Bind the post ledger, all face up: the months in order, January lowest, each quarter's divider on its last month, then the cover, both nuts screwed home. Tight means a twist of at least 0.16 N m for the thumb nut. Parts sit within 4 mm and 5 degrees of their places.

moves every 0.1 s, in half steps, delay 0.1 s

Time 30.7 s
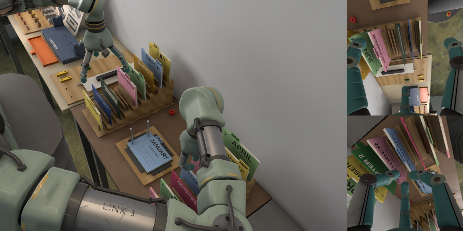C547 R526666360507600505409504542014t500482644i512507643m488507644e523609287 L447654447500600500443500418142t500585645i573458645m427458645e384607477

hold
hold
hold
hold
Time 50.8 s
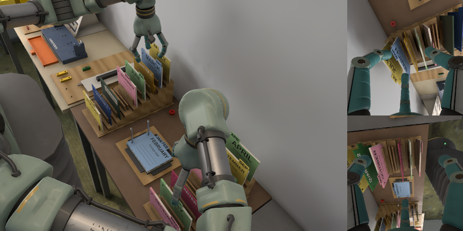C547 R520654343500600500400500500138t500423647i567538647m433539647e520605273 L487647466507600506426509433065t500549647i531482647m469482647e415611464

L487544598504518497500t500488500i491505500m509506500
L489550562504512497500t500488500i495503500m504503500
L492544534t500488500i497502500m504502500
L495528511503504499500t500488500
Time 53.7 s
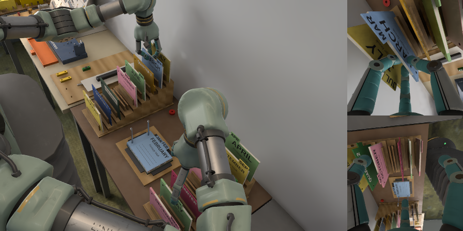C547 R520654344500600500400500500138t500423647i567538647m433539647e521605274 L485665485510599507419512443011t500513648i512493648m488493648e413624460

R496496503 Li494504499m506504499
R496496503 Li494504499m505504499
R494496504 Lt500489495i488508492m512507492
Lt500479489i478514482m522514482
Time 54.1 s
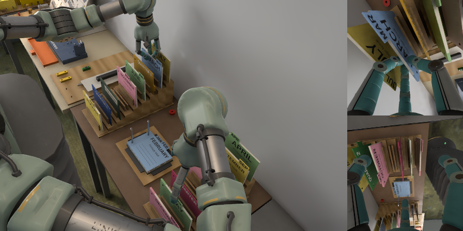C547 R520654344500600500400500500138t500423647i567538647m433539647e521605274 L485665485510599507419512443006t500515647i508495648m493495648e413624460

R494498504 L496494498t500472482i470518471m530518471
R493498505501498498500 L496488498t500473483m529517473
R487496513504492496500 L496470498t500473483
R477492524512482490500 L497446496
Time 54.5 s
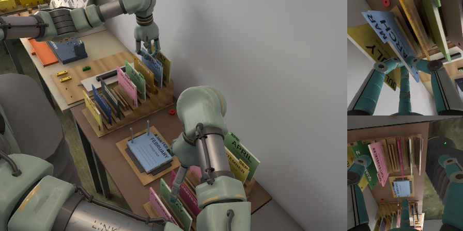C547 R519654345500600500400500500138t500423647i567538647m433539647e521605275 L485665485510599507419512443000t500512646i505496646m495496646e413624461

R462490546522470482500e498532517 L504412487
R447486563530456475500e496546525 L513382473500498500500
R436486580537448471500 L525360454
R430484586540442469500 L533354434496494500500
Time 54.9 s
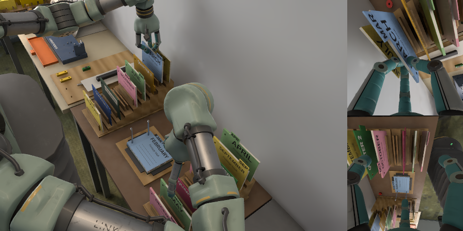C547 R516653349505600507401505490138t500423647i567538647m433539647e521608277 L486658484510599507419512443000t500512646i505496646m495496646e415619462

R427484593541440467500 L529374405488486501500e535394506
R424484594544438466500 L518402379479474501500
R422484598544438466500 L501444358469460505500
R422484599544438466500e468598556 L486480348460450505500
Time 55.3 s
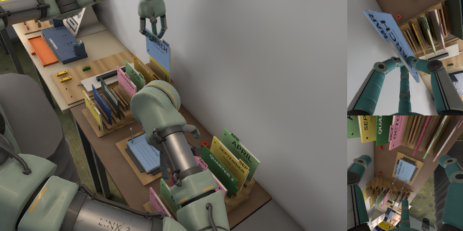C547 R506651365516593533412529462138t500423647i567538647m433538647e520617283 L491636471510599504422510438000t500512646i505496646m495496646e419603464

R423484600544440466500e457606555 L475512353453442505500
R423484600543440468500e449608553 L468534370450436506500
R429488599541442467500 L465550391447434507500
R433494599540442469500 L463558408445432506500
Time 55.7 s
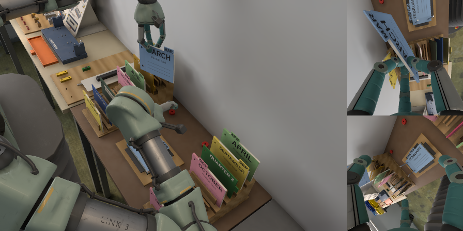C547 R494649381517580558435553446138t500423647i567538647m433538647e515632292 L489635449509599486442494419000t500512646i505496646m495496646e417600466

R448508595537448469500 L463564417446434505500e440590508
R463522593533454474500 L462564423446434505500
R479534588529460477500 L464560429451438505500
R489542580525466481500 L468554435455444505500
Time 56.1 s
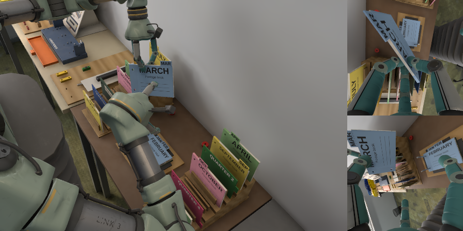C547 R486649397508565576461572443138t500423647i567538647m433538647e506646297 L484644435515592463473468409000t500512646i505496646m495496646e409612468

R497538565521474486500 L476540450465456503500
R501532547514482489500e473528505 L482528464475470501500
R502518528 L490514479487482500500
R500508513504494496500
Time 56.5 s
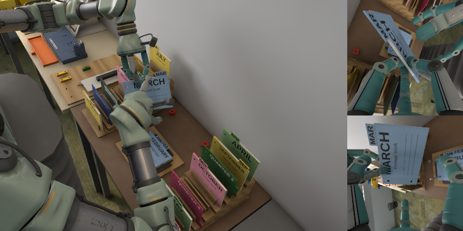C547 R484655408501556583476581446138t500423647i567538647m433538647e500652298 L480651426524583450498450414000t500512646i505496646m495496646e399623468

hold
hold
hold
hold
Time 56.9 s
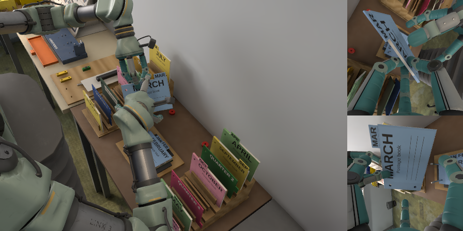C547 R484656410500554584479582447138t500423647i567538647m433538647e499653298 L480652425526582449501447415000t500512646i505496646m495496646e398624468

R496502507499502502500
R494508517498502504500
R494516530496502504500
R493520537
R496518536496500503500
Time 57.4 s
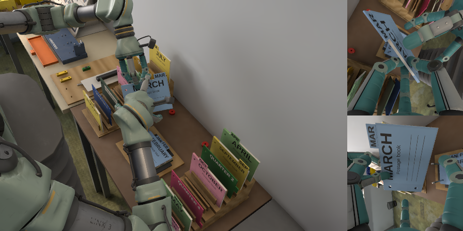C547 R484657411500554584478582447138t500423647i567538647m433538647e498654300 L479652425526582449501447415000t500512646i505496646m495496646e398624468

R496516527
R496508516
hold
hold
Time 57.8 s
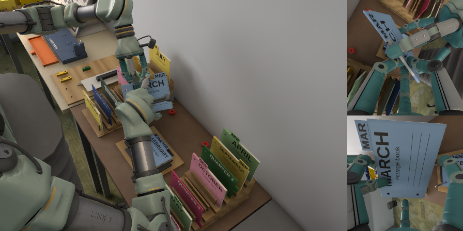C547 R483661417499556583477580445138t500423647i567538647m433538647e497655305 L479652425526582449501447415000t500512646i505496646m495496646e398624468

hold
Rt500503500i497498500m503498500
Rt500505501i494497501m504498500
Rt500505501i494497501m504498500
Rt500505501i494497501m504498500
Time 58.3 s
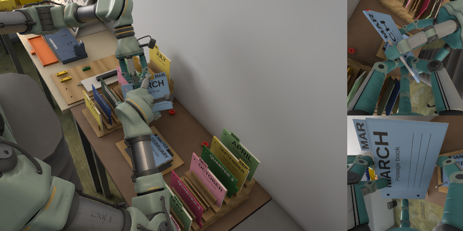C547 R483661417499556583477580445131t500426647i563536647m436537647e497655305 L479652425526582449501447415000t500512646i505496646m495496646e398624468

Rt500504500i495497500m505497500
Rt500504500i495497500m505497500
Rt500504500i495497500m505497500
Rt500504500i493495501
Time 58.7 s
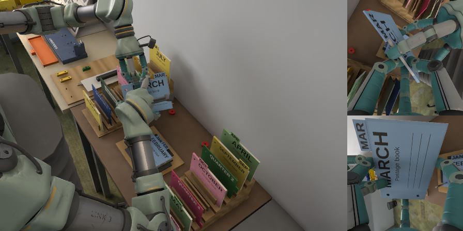C547 R483661417499556583477580445121t500431648i559534647m441534647e497655305 L479652425526582449501447415000t500512646i505496646m495496646e398624468

Rt500504500i492494501
Rt500505500m503499500
Rm504498499
Rt500507500
Rt500509500m504497499
Rt500510501m505497500
hold
hold
R500496496
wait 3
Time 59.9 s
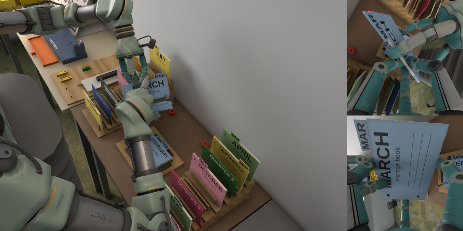C547 R484661417499556583477580445116t500434647i558535647m444533645e497655305 L479652425526582449501447415000t500512646i505496646m495496646e398624468

R500498496 L499498497t500480488i477514481m523514481
L499500497t500493497i492505495m508505495
R498500495 Lt500501500i501500500m499500500
R498500495 L498500495t500502500i502499500m498499500
R499500493 L498500495t500502499i502499499m498499499
R500502491 Lt500503499i503498499m497498499
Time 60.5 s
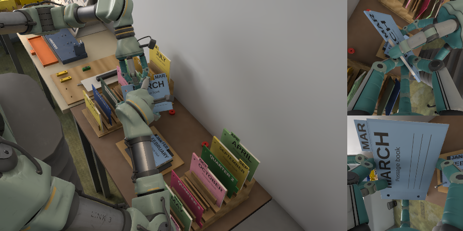C547 R484661417499556583477580445116t500434647i558535647m444533645e497655305 L480653425526582449501447415006t500516647i507495646m493495646e398624468

R502508487499504502500 L496490503t500510499i511494500m489494500
R505516480496508504500 L490478511500502500500
R509524473487518509500 L477466524504508500500t500505500i509496501
R513528469475530514500e490510511 L460462536512516499500t500499501m496498501e484468519
